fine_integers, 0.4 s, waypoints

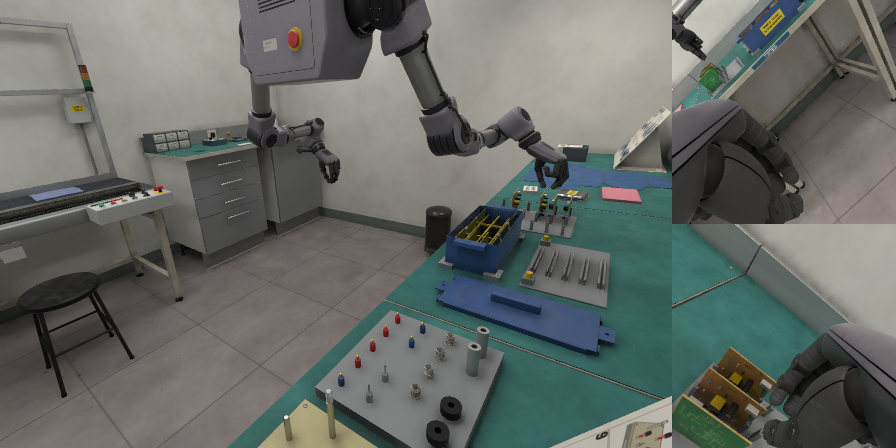R 525 -490 126, 0 -5 -100, 9 -99 5, 13, tips 15 33 124, 22 61 125, 5 61 125, -11 40 65, -27 37 60. L 408 324 72, 5 -9 -99, 10 99 -9, 8, tips 15 -35 124, 21 -58 125, 5 -58 125, -11 -40 66, -27 -38 59. Base. Camera -670 -659 427, 69 62 -36, 65 -76 -6
52501,-48998,12570,30865,1456,24,1251,1520,3319,12428,2166,6080,12548,500,6061,12508,-1128,3967,6550,-2700,3743,5955,40754,32384,7166,1557,30828,-1415,794,1497,-3544,12416,2146,-5846,12497,500,-5830,12544,-1132,-4013,6564,-2705,-3763,5923,0,0,0

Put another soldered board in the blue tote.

56439,-51030,11511,30847,1462,69,1213,1539,3386,12427,2153,6040,12546,500,5985,12505,-1147,3964,6560,-2735,3765,5894,40761,32395,7164,1558,30831,-1420,801,1471,-3586,12421,2128,-5853,12496,500,-5836,12542,-1138,-4012,6573,-2757,-3752,5877,-1,0,-2
